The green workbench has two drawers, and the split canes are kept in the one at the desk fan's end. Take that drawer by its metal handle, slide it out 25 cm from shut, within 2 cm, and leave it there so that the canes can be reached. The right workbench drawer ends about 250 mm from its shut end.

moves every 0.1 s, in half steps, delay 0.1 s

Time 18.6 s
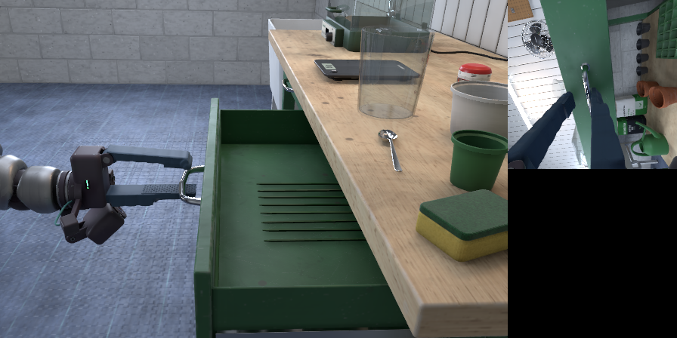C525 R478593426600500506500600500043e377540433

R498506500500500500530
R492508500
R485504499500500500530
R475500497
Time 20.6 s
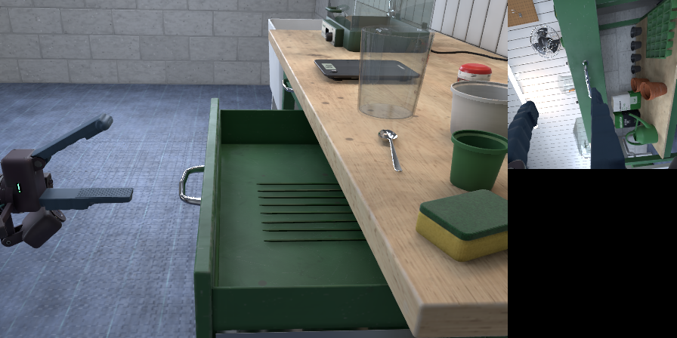C525 R451595425600500506500600500116e348543433

R500498498
hold
hold
hold
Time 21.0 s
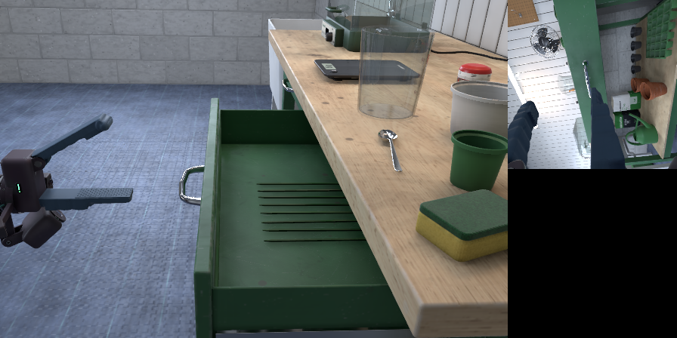C525 R450595425600500506500600500116e348543433

hold
hold
hold
hold
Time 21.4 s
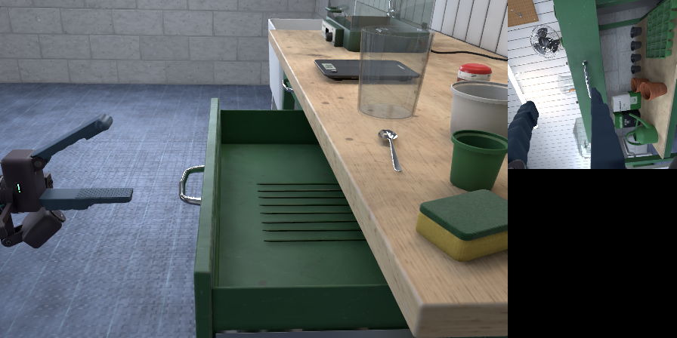C525 R451595425600500506500600500116e348543433

done
